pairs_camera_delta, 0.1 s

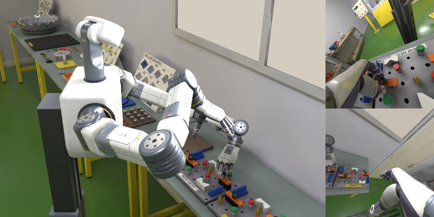R 168 88 1330, 1 90 44, 100 -1 0, 96, tips 15 -12 123, 21 106 124, 4 106 125, -13 107 122, -28 104 102. L 276 295 1785, 0 90 43, 62 -34 71, 20, tips 15 -28 124, 24 -63 126, 6 -63 125, -10 -42 56, -22 -42 51. Base. Camera 1126, -1 -90 -44

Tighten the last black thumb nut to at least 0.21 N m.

R: position x=+0 y=+0 z=+0 rotation rx=+0.1 ry=+0.0 rz=+0.0 thumb thumb_x=+0 thumb_y=+0 thumb_z=+0 | L: position x=+0 y=-1 z=+0 rotation rx=+0.1 ry=+16.6 rz=+8.2 grip=-14 thumb thumb_x=+0 thumb_y=-4 thumb_z=-1 index index_x=-1 index_y=+2 index_z=-1 middle middle_x=+0 middle_y=+2 middle_z=-1 ring ring_x=+0 ring_y=+0 ring_z=+0 little little_x=+1 little_y=+1 little_z=+1 | base forward=+0 left=+0 turn_left=+0.0
